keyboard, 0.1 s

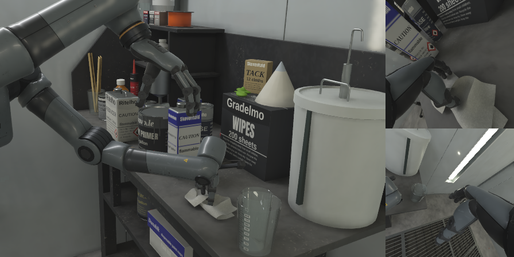R -47 197 796, 0 100 0, 96 0 -27, 96, tips 17 -13 122, 29 106 123, 6 107 125, -18 107 121. L 69 579 1134, -1 100 1, 11 1 -99, 64, tips 16 -6 124, 27 -87 124, 6 -87 124, -13 -41 67. Camera 598, 1 30 95, 100 -3 0

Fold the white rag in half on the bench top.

L> a5 f1 s4 e1
